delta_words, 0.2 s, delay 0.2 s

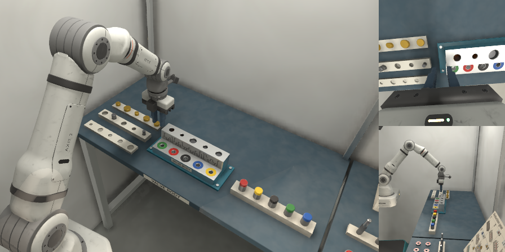R -78 733 829, 0 100 0, 83 0 -56, 25. Base. Camera 850, 3 67 74, 100 -5 0

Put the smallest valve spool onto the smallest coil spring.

R left 58 down 41 away 26 tipaway 0 B500500500
